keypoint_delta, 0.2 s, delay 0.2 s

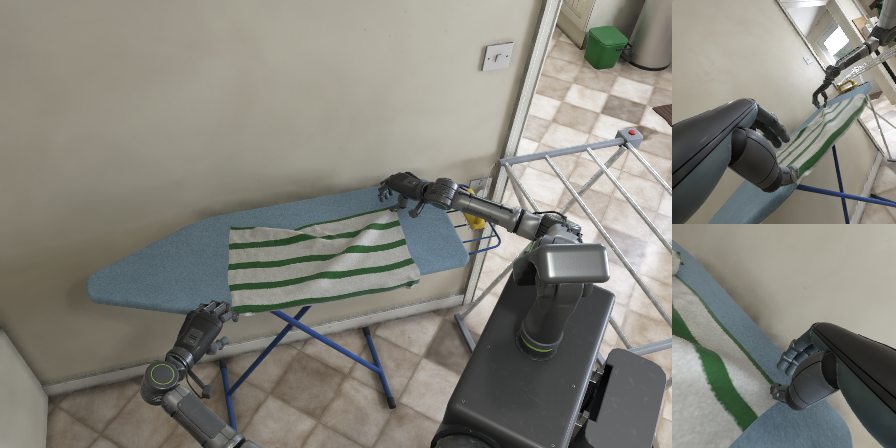R 184 1408 1393, -25 93 27, -64 -37 68, 23, tips 20 36 148, 25 77 149, 5 76 149, -15 77 145, -32 80 130. L -255 1312 852, 28 76 59, -33 65 -69, 41, tips 18 -26 148, 25 -85 149, 5 -85 149, -15 -85 145, -33 -88 130. Camera 2313, 1 74 68, 100 -1 0

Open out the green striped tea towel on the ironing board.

R512502540502501499496498505t496497500m500499500r500500500 L500500500498504497501498503t500501500i500501500m500500500r500500500l500501500
